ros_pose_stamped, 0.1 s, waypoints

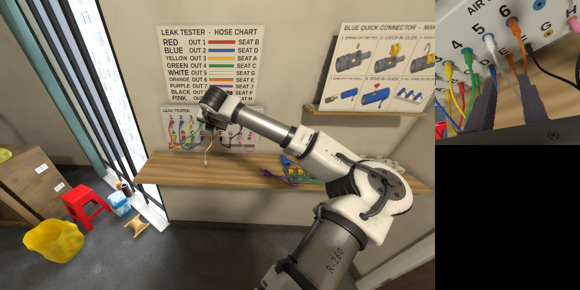R 813 -19 1103, 75 0 -66, -25 -92 -29, 28. Base. Camera 259 -5 1364, 84 -5 -54, -6 -100 0
pose: {position: {x: 0.8134, y: -0.0192, z: 1.1033}, orientation: {x: -0.894, y: 0.178, z: -0.402, w: 0.080}}
gripper: {position: 0.0276}
base: {forward: 0.0000, left: 0.0000, turn_left: 0.000}

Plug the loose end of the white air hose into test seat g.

pose: {position: {x: 0.7530, y: -0.0263, z: 1.0807}, orientation: {x: -0.853, y: 0.358, z: -0.328, w: 0.189}}
